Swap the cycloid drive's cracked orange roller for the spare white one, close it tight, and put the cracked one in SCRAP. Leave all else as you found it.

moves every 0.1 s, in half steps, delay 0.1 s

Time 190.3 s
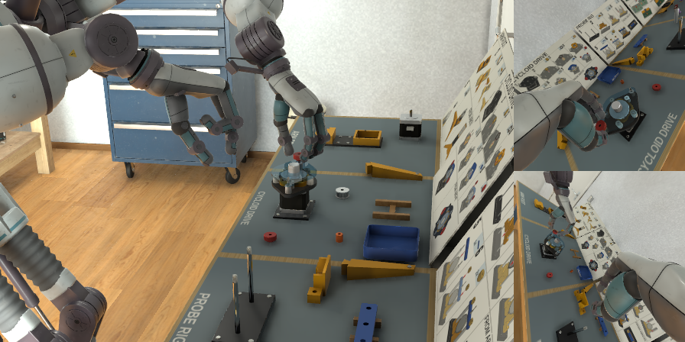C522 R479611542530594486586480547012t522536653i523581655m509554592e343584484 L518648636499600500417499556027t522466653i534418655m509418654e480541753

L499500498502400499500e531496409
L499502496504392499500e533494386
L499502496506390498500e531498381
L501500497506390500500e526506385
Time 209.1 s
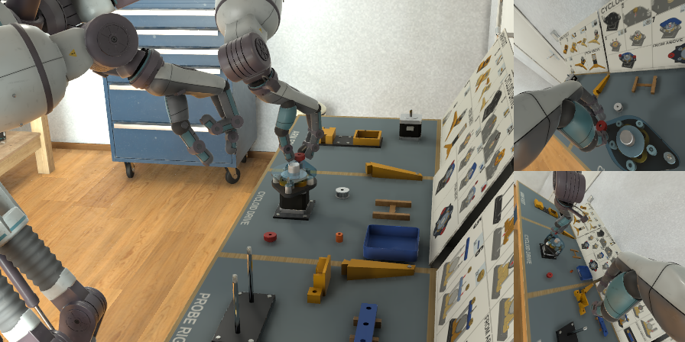C522 R479611542530594486586480547012t522536653i523581655m509554592e343584484 L518648636500600500416500445021t521466653i534423654m509424654e489542723

L499498503500592500500t501484496i499506498m499507497e478488588
L499498503498602501500e474498604
L499498503496602501500i499506498m500507497e470506610
L501498502496602501500i499507498e467504598
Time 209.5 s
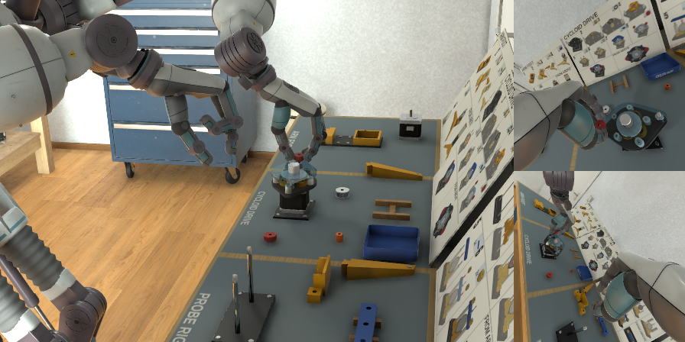C522 R479611542530594486586480547012t522536653i523581655m509554592e343584484 L518649635500600501400500501016t522461652i533424654m508424654e486541738

L501498502496594500500
L499498503496578500500e476496550
L498498501496564501500
L498498501499558503500e483450489
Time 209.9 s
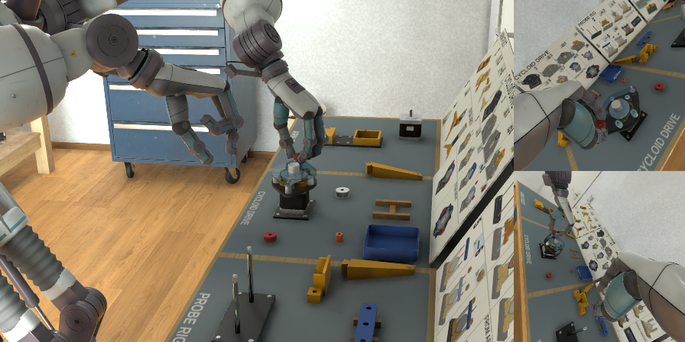C522 R479611542530594486586480547012t522536653i523581655m509554592e343584484 L518649636501600501423500564016t522461652i534424654m509424654e480540753

L500498500499552503500
L500498500498542501500e494476490
L500496500498536501500e503524518
L502498499498534501500
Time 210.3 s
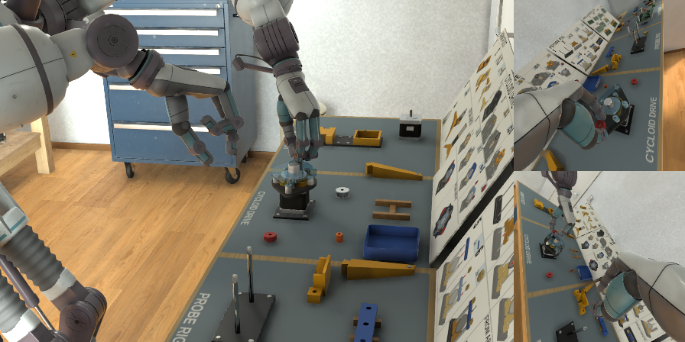C522 R479611542530594486586480547012t522536653i523581655m509554592e343584484 L518649636501600501453499588016t522461652i534424654m509424654e477532750

L502498499498536501500t500488497i499505499m499507498
L502496499498538501500t500492498i499504499m500505499
L500498500500546500500t499490498e514590531
L500498500500554500500t500488497i499505499m500506498
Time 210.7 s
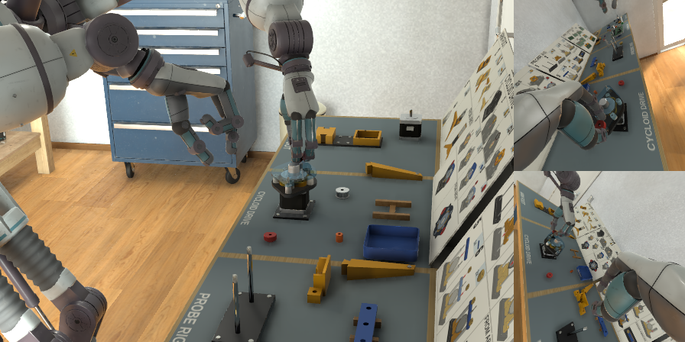C522 R479611543530594486586480547012t522536653i523581655m509554592e343584484 L518649636500600500479500598017t522461653i533424654m509424654e480546758

L502498499498556501500t500486496i499506498m499507497e518576502
L502498499501564502500
L501498497502578499500t500485496i499508498m500509497e528558461
L501500497500588500500
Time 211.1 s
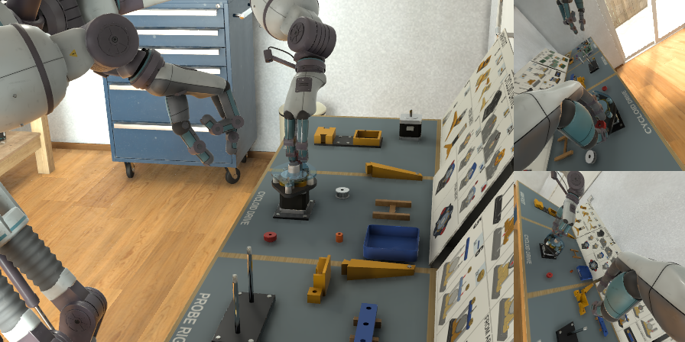C522 R479611543530594486586480547012t522536653i523581655m509554592e343584484 L518649636500600500522500598016t522461653i533424654m508424654e483563759

L501500497501596502500e537540419
L502500499503602501500e537522402
L502500499504604499500
L502498499504604499500e528502390
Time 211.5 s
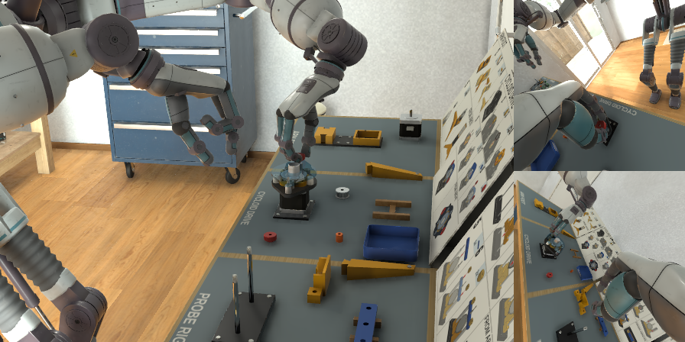C522 R479611542530594486586480547012t522536653i523581655m509554592e343584484 L518649636500600498580501560016t522461653i534425654m509425655e490572744

L500500500504604499500
L502500499506604498500e516488402
L502500499506604498500
L502500499505604496500e506480427
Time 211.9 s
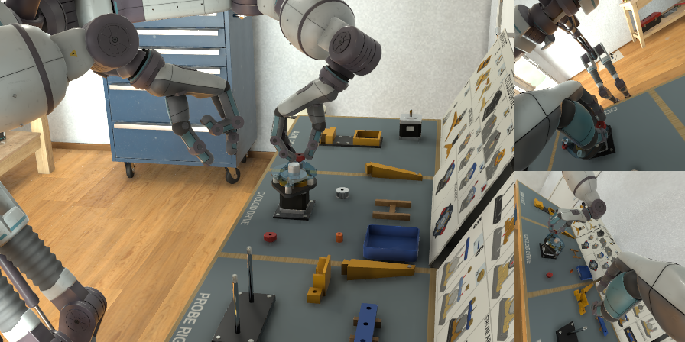C522 R479611542530594486586480547012t522536653i523581655m509554592e343584484 L518649636499600497599500486016t522461653i534425654m509425655e495573724

L500500500505604496500e500460440
L500498500505590496500e497446452
L500498500505552496500
hold
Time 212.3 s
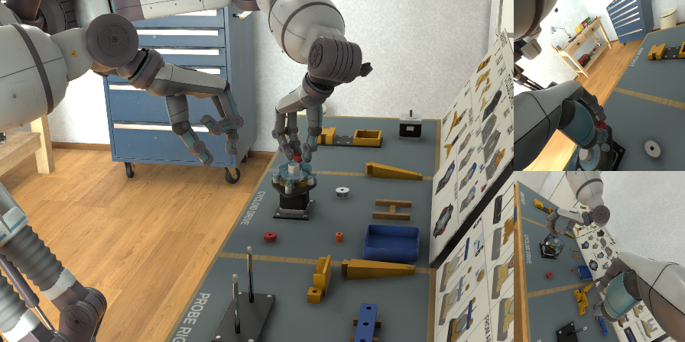C522 R479611542530594486586480547012t522536653i523581655m509554592e343584484 L518648635499600498564500423016t522462653i534425654m509425655e496567712

Lt498484495i499506498m499507497
hold
hold
Lt499485496m500506497
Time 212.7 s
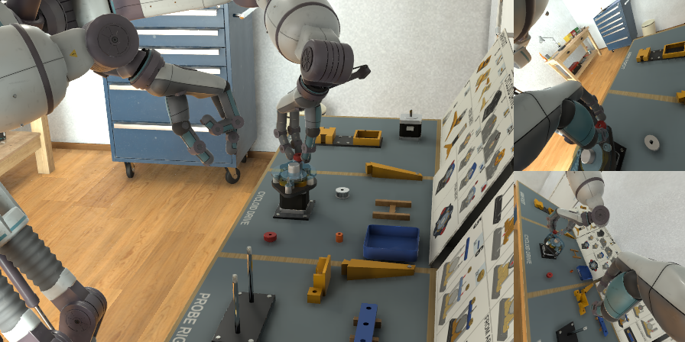C522 R479611542530594486586480547012t522536653i523581655m509554592e343584484 L518648635500600499558500419016t522462653i534425654m509426655e496565710

Lt499494498i499503499m500503499
L501498502500498500500t500501500i499500500m500501500
L501496502500490500500i500499500m500499500e499494503
L501496502500454500500e500500511
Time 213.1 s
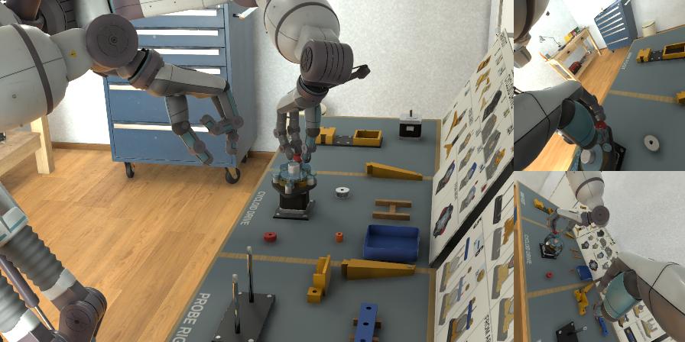C522 R479611542530594486586480547012t522536653i523581655m509554592e343584484 L518648635500600500559500419018t522463653i533424655m508425655e496565710

L500496500500418500500t500500499i500499500m500499500
L501500502500400500500t500502500i500498500m500498500e500522549
L503502503498396501500t500504500i500496500m500496500e497514563
L501500502498396501500t500504500e492508578
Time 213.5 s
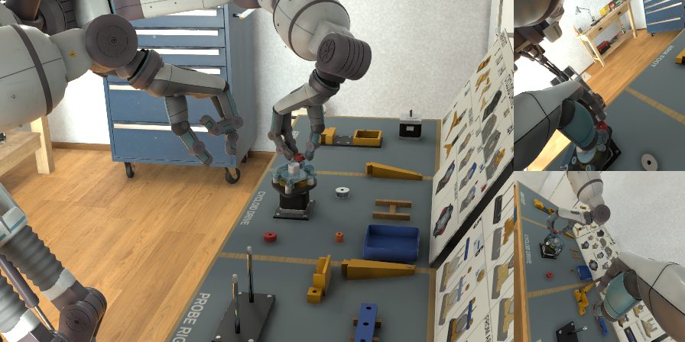C522 R479611542530594486586480547012t522536653i523581655m509554592e343584484 L518648635501600501591499459021t522464653i534423655m508423655e496567716

L499500503498396501500t500501500e488508590
L498498501496394501500i500499500m500498500e481498600
L500498500496394501500i500499500
L501494502496396500500t499499500e468480605
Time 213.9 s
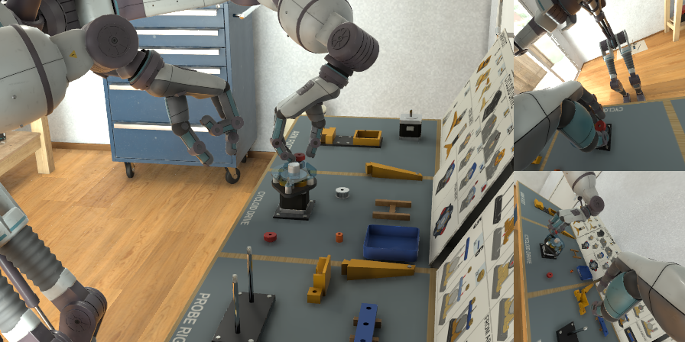C522 R479611542530594486586480547012t522536653i523581655m509554592e343584484 L518649636501600502594499535027t522467653i534420655m509419655e493568733

L497502503496398500500
L498498501496402500500e461462588
Re500500500 L498496501496406500500e461442566
L498496501496418500500
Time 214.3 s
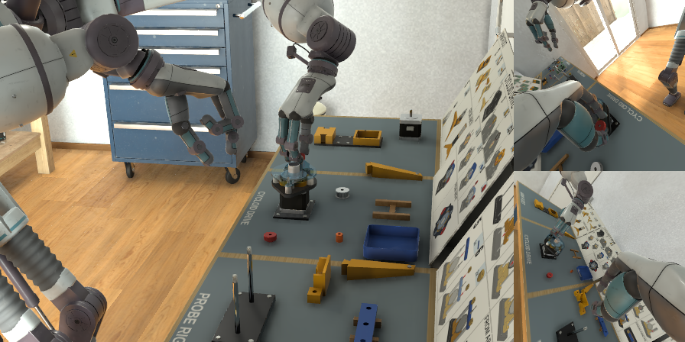C522 R479611543530594486586480547012t522536653i523581655m509554592e343584484 L518648636500600502544498590027t521466653i534419655m509418655e486561752

L497500499496430500500e472420515
L499500498497436499500
L497498499497444499500
L497498499497460499500e477396447
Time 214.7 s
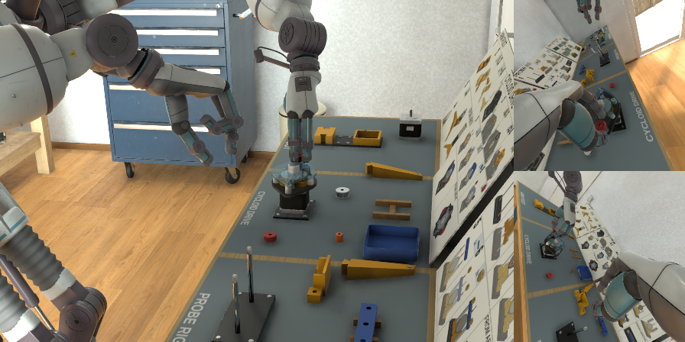C522 R479611543530594486586480547012t522536653i523581655m509554592e343584484 L518648636499600501489499599027t521466653i534419655m509418655e480543755

L498500501499472498500
L499500503501476497500e483426444
L501498502502478499500e488458470
L501500502500478500500e494482485
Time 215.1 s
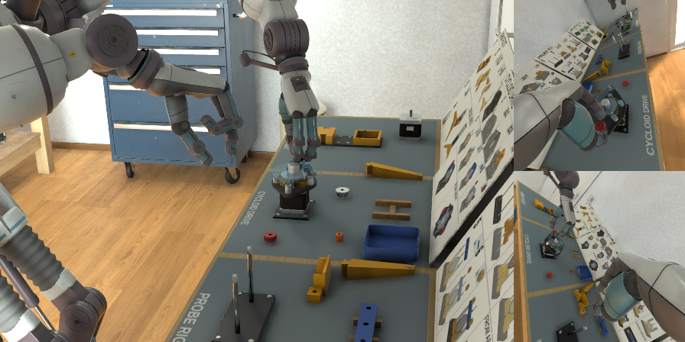C522 R479611542530594486586480547012t522536653i523581655m509554592e343584484 L518648636500600500464500593027t521466653i534419655m509418655e476524744

L499502503500478500500e497494497
L497498499500478500500
L499498498502476499500e506528528
L502502499499482498500t500497500i500503500m501504500
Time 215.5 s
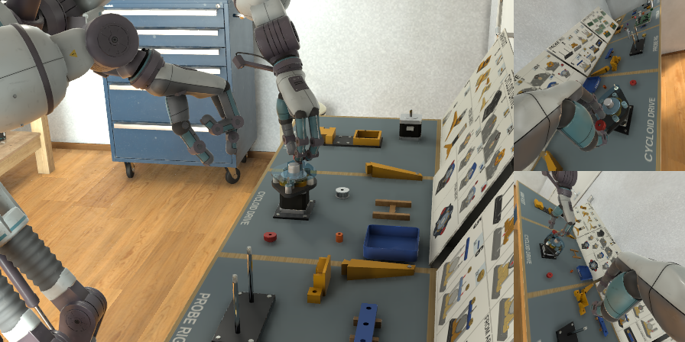C522 R479611542530594486586480547012t522536653i523581655m509554592e343584484 L518648636499600500449500586027t521466653i534419655m509418655e475522743

L503504501499492498500t500495500i500505500m501506500e509536529
L503506501t500495500i500505500m500506499e507526519
L500504500500502500500t500496500i500505500m500500499e504520516
Lt500497499i500502499m500503498e503520514
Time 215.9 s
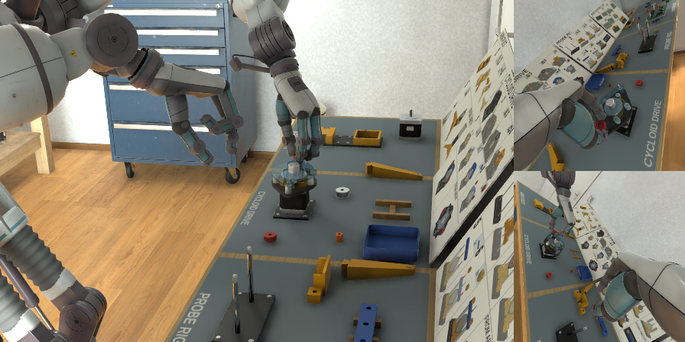C522 R479611542530594486586480547012t522536653i523581655m509554592e343584484 L518648636500600500443500582019t522462653i534423655m509422655e477530748

L498500501500502500500t501488497i499506498m499508498e502518516
L500500500500510500500t502480493i498510496m499512496e503518514
L498502501500524500500t502482494i498509497m499511496e500506506
L500500500500532500500t501484495i498508498e501510508
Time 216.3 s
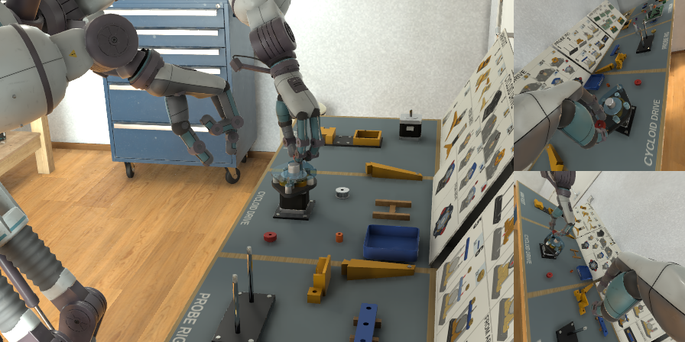C522 R479611542530594486586480547012t522536653i523581655m509554592e343584484 L518649636500600500446500584016t522460653i534424654m509423655e478534751

L500500500500534500500t500484495i498508497e506544528
L502500499498536501500t500485495m500509496e511578545
L500500500498538501500t499484495i499508498m500508497e513594544
L500498500500544500500i499507498
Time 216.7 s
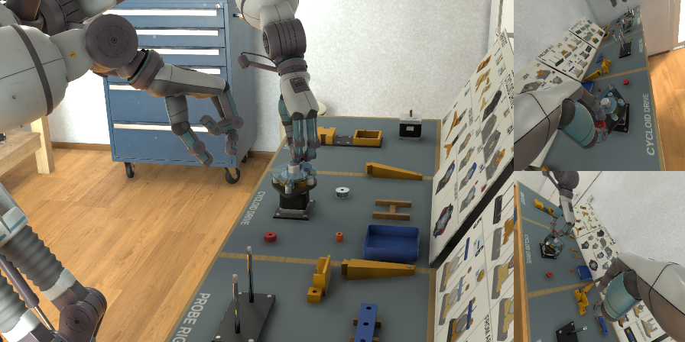C522 R479611542530594486586480547012t522536653i523581655m509554592e343584484 L518649636500600500468500595016t523460653i533425654m508424654e479542757

L500498500500550500500t499483495i499508498
L499500498500552500500i499509497
L499500498500556500500
L500500500501568502500t498481494i498510497m500509497e523560472
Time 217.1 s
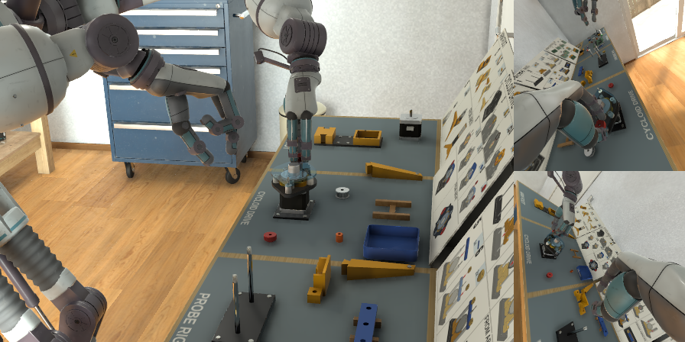C522 R479611542530594486586480547012t522536653i523581655m509554592e343584484 L518649636501600500503500600016t523460653i534424654m508424654e482560761

L500500500501582502500t498477492i498511496m500511495
L502500499500592500500i498512496e535544431
L500502500502594499500e536526415
L499500498503566501500m500510496
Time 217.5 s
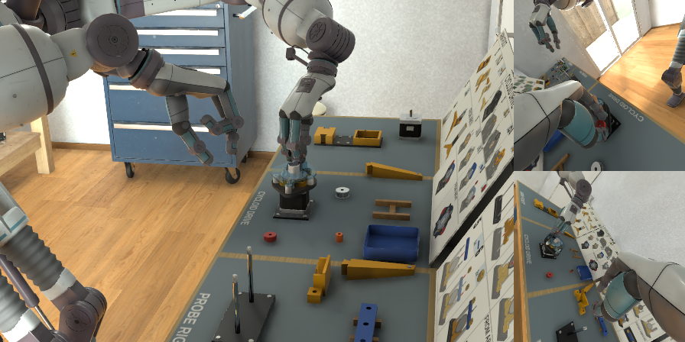C522 R479611542530594486586480547012t522536653i523581655m509554592e343584484 L518649636500600499558501581014t524459653i534424654m508425654e487573753

L499500498503528501500
Lt493478492
hold
Lt494481493i498510497m500507497
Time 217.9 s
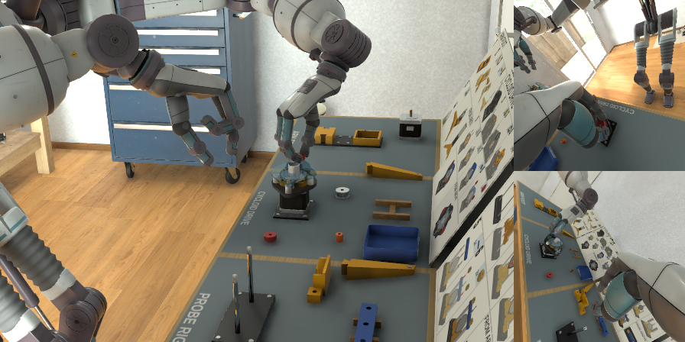C522 R479611542530594486586480547012t522536653i523581655m509554592e343584484 L518649636500600499579501561013t527459653i534425654m508426654e490575745

L498500501502496499500t497492498i499504499m500503499
L498498501502490499500t500501500i500499500m501500500
L498500501502488499500m500499500
L499500503502486499500i500499500
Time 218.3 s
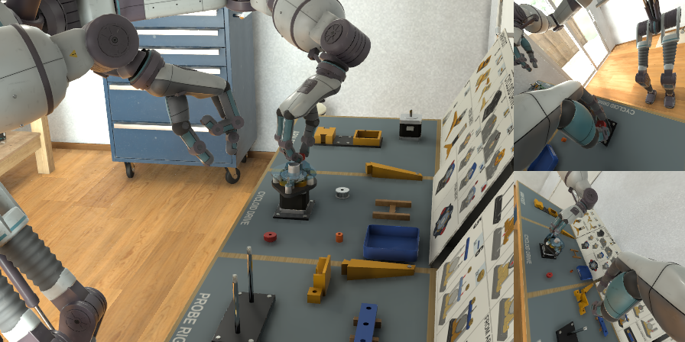C522 R479611542530594486586480547012t522536653i523581655m509554592e343584484 L518649636499600500577501564015t527461653i534424655m508426654e490575745

L501500502501486497500t499500500i500499500m500499500e494486513
L501500502499486498500t500501500i500497500m500498500
L500500500500490500500t499506500i500493500m500492500
L501500502t496511500i500491500m501487500
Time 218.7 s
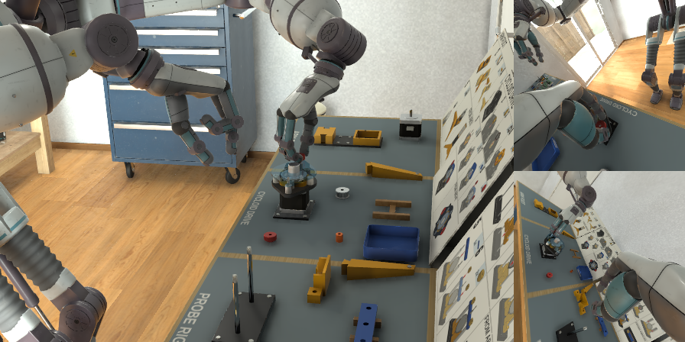C522 R479611542530594486586480547012t522536653i523581655m509554592e343584484 L518648636500600500570500571019t527463653i534422654m508423655e489573748

L502490499500506500500t496510500i500491500m501487500
L500482496499512498500t496506500m501494500
L493474481502502499500t498502500
L486470465502488499500
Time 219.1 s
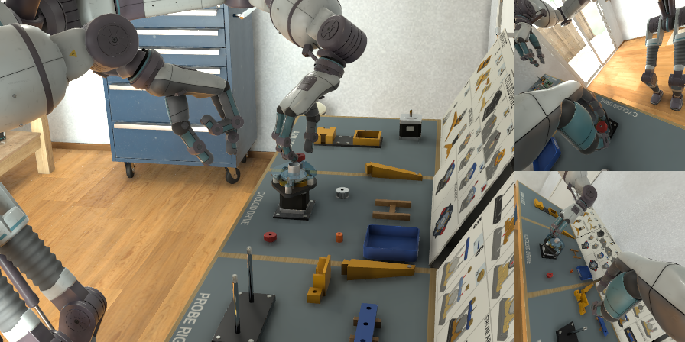C522 R479611542530594486586480547012t522536653i523581655m509554592e343584484 L518646636500600500572500569042t523473653i534412654m509410654e489573747

L477476440500464500500m500501500e501472491
L471486419500440500500e499460492
L468490412500432500500e497444486
L467494414497432499500e497432475
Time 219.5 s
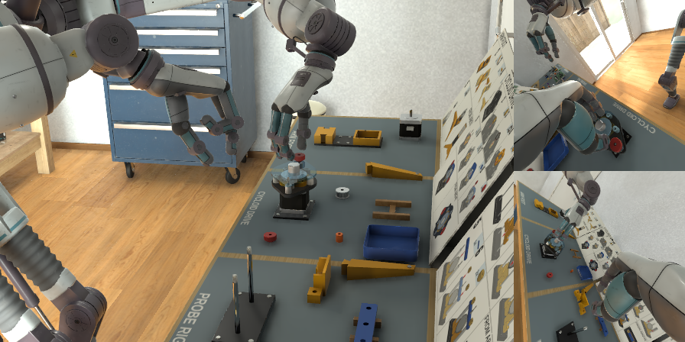C522 R479611542530594486586480547012t522536653i523581655m509554592e343584484 L514642623500600501552499585042t522474653i534411654m509411654e490567744

L469496420497436497500e494420464
L472506434497442499500e492414452
L478498438497450499500e486396435
L478500442497454499500e476380411
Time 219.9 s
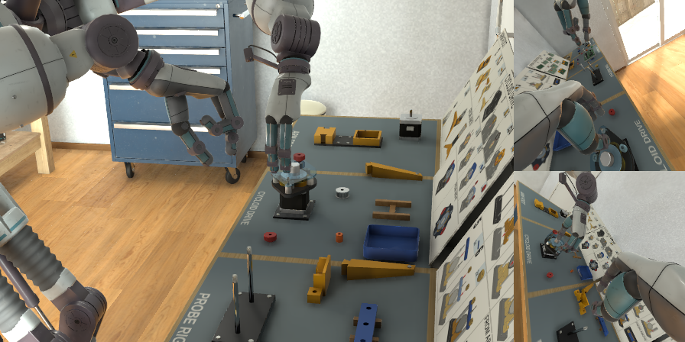C522 R479611542530594486586480547012t522536653i523581655m509554592e343584484 L508641606499600502507498600042t522474653i534411654m509411654e489550735

L481506456497460499500e468384407
L488506470497470499500e464400413
L492510479499476498500e459408411
L495510482499478498500e454414402
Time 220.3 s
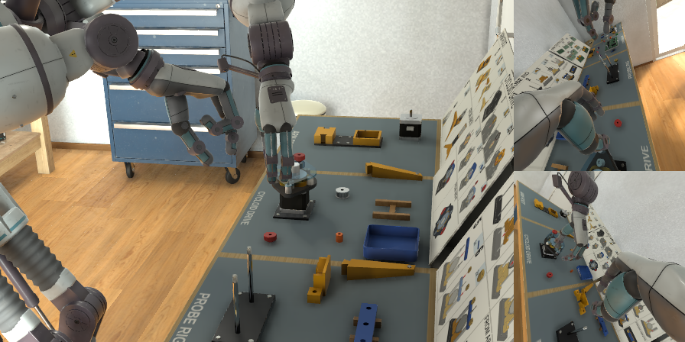C522 R479611542530594486586480547012t522536653i523581655m509554592e343584484 L504642596499600500478499598042t522474653i534411654m509411654e483527716

L494510483500478500500e455430406
L492510484502478499500e469458431
L492510479501478497500e498500473
L494520479501472497500
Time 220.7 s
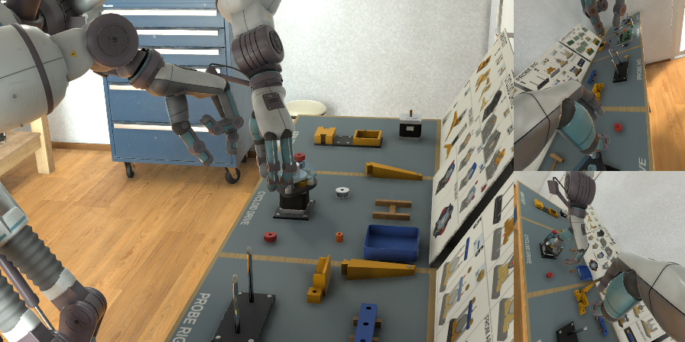C522 R479611542530594486586480547012t522536653i523581655m509554592e343584484 L502644592499600500462499593042t522474653i534411654m509411654e475513698

L493544477500456500500
L495562476498446501500
L496562478497456499500e547598493
L496550484499472498500e536584499
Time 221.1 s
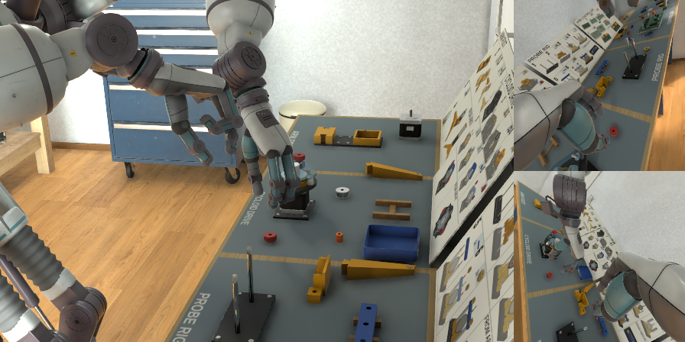C522 R479611543530594486586480547012t522536653i523581655m509554592e343584484 L501651588499600501441499580042t522474653i534411654m509411654e485529700

L495534493501486497500e526564505
L498520501e518546512
L499510503e513534516
L501506502e509526512
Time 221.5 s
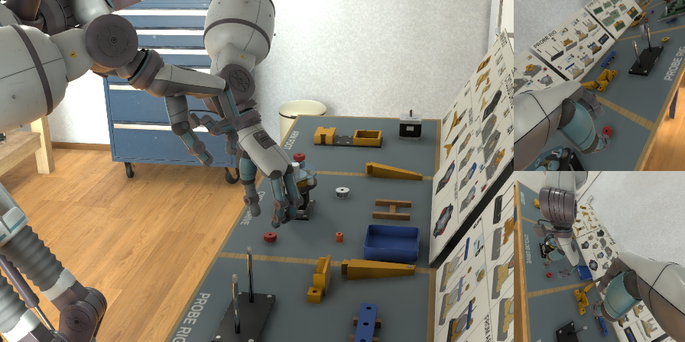C522 R479611542530594486586480547012t522536653i523581655m509554592e343584484 L500661585500600500427500568042t522474653i534411654m509411654e490543700

hold
hold
hold
hold
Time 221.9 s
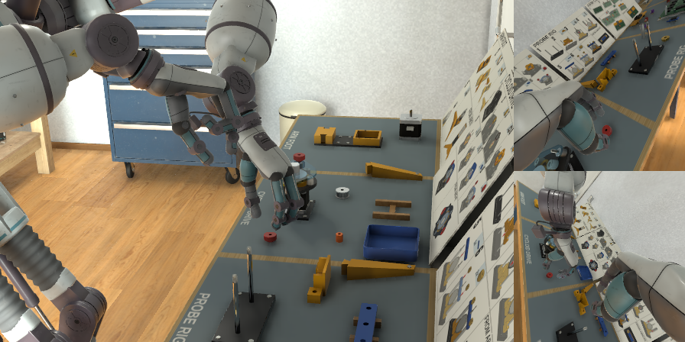C522 R479611542530594486586480547012t522536653i523581655m509554592e343584484 L500662585500600500427500568042t522474653i534411654m509411654e492546701

hold
L501502502
L500510500
L502518499
